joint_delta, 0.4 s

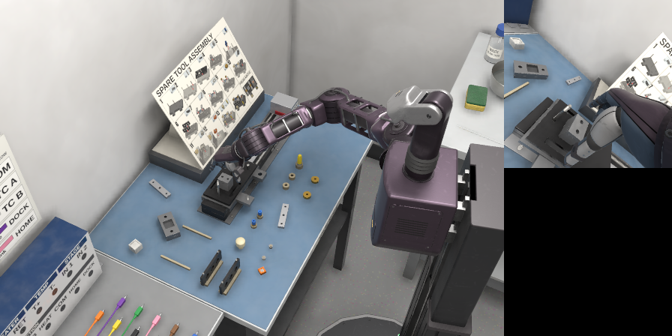R joints 56 48 -68 99 33 -73 69, 559 -223 973, 1 0 -100, 96 -30 1, 57, tips 13 -8 104, 13 87 105, 5 38 71, -9 34 67, -18 33 70. Torso joints 774. Base. Camera 199 943 2391, 15 -64 -75, -98 -21 -2

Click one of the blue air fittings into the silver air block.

R502503501503505502493501t500503500i499497500m500499492r501500488l500499481 B500500500
